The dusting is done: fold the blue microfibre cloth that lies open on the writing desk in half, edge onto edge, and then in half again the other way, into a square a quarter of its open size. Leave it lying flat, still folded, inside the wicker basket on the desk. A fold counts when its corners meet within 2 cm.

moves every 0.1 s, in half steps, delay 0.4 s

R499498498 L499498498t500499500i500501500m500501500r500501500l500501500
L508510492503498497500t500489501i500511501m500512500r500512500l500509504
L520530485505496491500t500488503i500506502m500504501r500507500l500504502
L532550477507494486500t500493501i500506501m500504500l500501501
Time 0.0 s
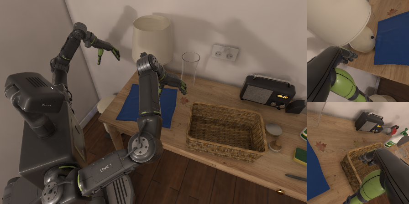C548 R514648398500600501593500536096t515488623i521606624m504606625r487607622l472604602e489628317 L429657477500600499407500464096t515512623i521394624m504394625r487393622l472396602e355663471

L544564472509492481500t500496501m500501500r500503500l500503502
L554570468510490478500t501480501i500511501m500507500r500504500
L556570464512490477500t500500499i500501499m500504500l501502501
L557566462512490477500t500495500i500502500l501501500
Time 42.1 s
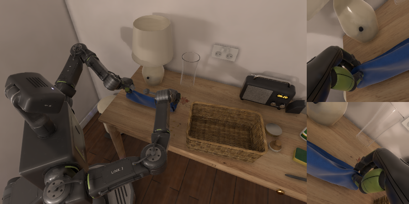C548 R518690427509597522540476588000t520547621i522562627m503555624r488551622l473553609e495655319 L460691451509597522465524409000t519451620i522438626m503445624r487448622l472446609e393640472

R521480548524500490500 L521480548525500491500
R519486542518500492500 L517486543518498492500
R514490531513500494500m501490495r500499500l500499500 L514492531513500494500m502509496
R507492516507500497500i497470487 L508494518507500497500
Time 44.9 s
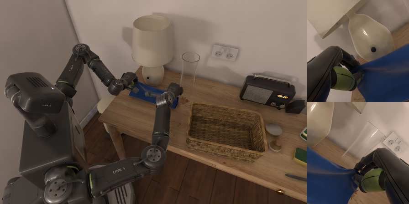C548 R522694436518591538538458582000t520548621i521563627m503553624r488550622l473552609e494662322 L464695460515591539468542415000t521451620i520437627m505446624r487448622l472447609e395642472

R486530469471500513500 L486530469470500511500
R486526473473500512500 L488526473472500510500
R488522477476500510500 L490522478475500509500
R493516484482500508500 L493516484482500508500
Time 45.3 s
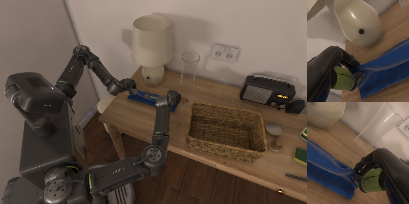C548 R519702429509597520541478589000t520548621i521563627m503553624r488550622l473552609e494660322 L461703454508598520466522409000t521451620i520437627m505446624r487449622l472447609e394644473

R497508488487500506500 L495508489487500506500t500473483e494498501
R497502493
L498500496
hold
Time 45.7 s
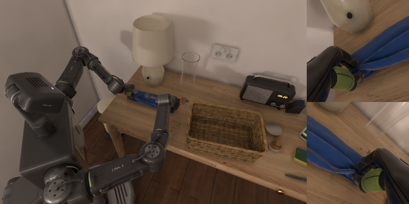C548 R517708424501600502542498591000t520548621i521563627m503553624r488550622l473552609e493659325 L459708449501600501465502406000t521451620i520437627m505446624r487449622l472447609e392646473

hold
R499500494505500498500 L497500493508500499500
R497500488513500494500 L494500485515500495500
R495500483518500492500 L492498482518500492500
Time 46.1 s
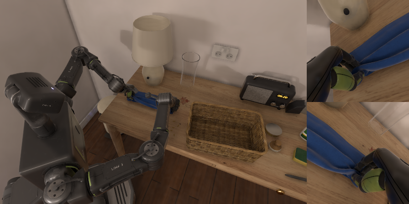C548 R516708423500600500542500591000t520548621i521563627m503553624r488550622l473552609e492659326 L459709448500600500465500406000t521451620i520437627m505446624r487449622l472447609e392646473

R493498484518500492500 L493498484518500492500
R494498487515500494500 L494498487514500496500
R497498493509500496500 L495498493508500499500
L497500497504500498500
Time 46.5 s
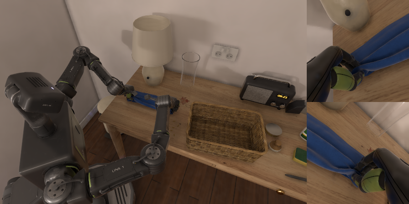C548 R516708422504600509541491591000t520548621i521563627m503553624r488550622l473552609e495660320 L458709447504600509465509407000t521451620i520437627m505446624r487449622l472447609e396645473

R497498499 L498500496502500499500
hold
L499498498
R498498496i498470488 Lt500474484i499528488m500508496
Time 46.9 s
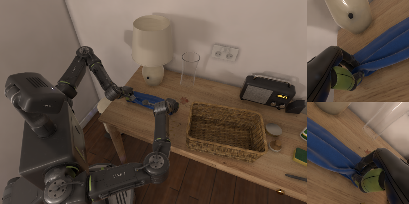C548 R515708420507598516541483590000t520548621i521563627m503553624r488550622l473552609e496661315 L457709445506599516465517408000t521451620i520437627m505446624r487449622l472447609e399645472

Rt499518490i499479492m501497498r499505500l499505501 L498498496t498485491i500520492m500503498r500495501l499495501
R498498495t497495500i499495497m501509501r499514501l498513501 L498498495t495507501i500505497m499492500r500491500l499488501
R497498493t495478503i499506498m501514501r500518500l499515500 L497498493t494523504i500494498m500485501r500481501l500487500
R496498491t495475503i499508498m501516501r501512499l501514499 L496498491t493526505i499492499m500484502r500486500l501488499
R498496490t496475503i500510500m500513501r501509499l501509499 L496496491t495525503i500490500m500488502r500490500l501492499
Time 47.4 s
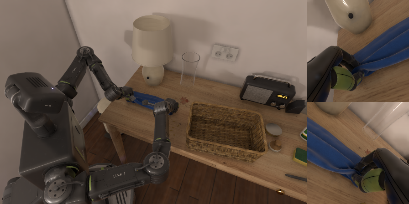C548 R515708420507599516541483590000t520547621i522563627m503553624r487551622l472553609e496661315 L457709445506599516465517408000t521451620i521437627m504446624r487448622l472446609e399645472

R499492492t499491501i500505500m500506500l501506500 L496492491t498509501i500495501m500493501r500497499l500494500
R497490493t500499500i500501500m500501500 L497490493t500501500i500499500
R495486493i500499500 L498486495i500501500m500499500
R498482495t500502500 L498482495m500502500
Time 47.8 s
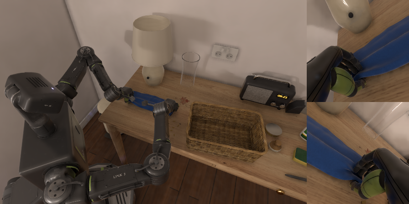C548 R515708419507599516541483590031t515524624i521570625m504569625r488568621l472570609e497661313 L457709444506599516465517408032t515476625i521430625m504430625r487430622l472430609e400645471

R498478496 L498480496t500499500i500501500m500503500
R501472502496502502500 L501472502496504502500
R503468512491504504500t500505500i500496500m500496500r500496500l500496500 L505468511491508504500t500494500i500505500m500505500r500505500l500505500
R511478535485506506500 L514478531485510506500m500506500e444500512
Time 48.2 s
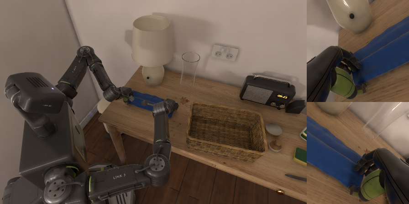C548 R514706418507599516541483590033t515523624i521571625m504571625r488571621l472573610e497660312 L456706443506599516465517408035t515478625i521429625m504427626r487429621l472427609e400644471

R518494555484508509500t500505500i500495500m500495500r500496500l500495500 L522494549484512507500t500494500i500505500r500505500l501505500e441508511
R517506563486506508500t500504500i500495500m500495500r500496500l500495500 L527504556485512505500t500496500i500505500m500505500r500504500l501504500
R513510555489504505500t500500499i499500500m500501500r500496500 L524510549488510503500t501492498i500504499m500502499
R511508539495504502500t501509498i500496499m500498500 L515508535495506502500t500498500i500502500m500502500l500502500
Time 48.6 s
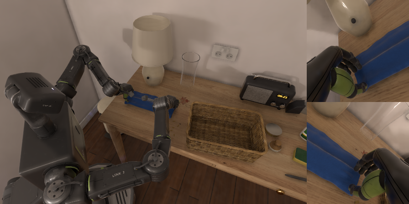C548 R516701421505599509544490589026t515526624i521568625m504568625r488568621l472570610e495656319 L458701446504599510460510409026t515473625i521433625m504433626r487433621l472431609e393643473

R508504523498502501500t500502500i500498500m500498500 L510504522498502501500t501492498i500504499m500503499
R504502509t500508498i500495499m500497499 L506500508t500503500i500498500m500499500
Rt501517494i500490497m500494498 Lt500502500i500499500m499500500
Rt500502500i500499500m500499500 L499498498500500500500t499504501m500499500
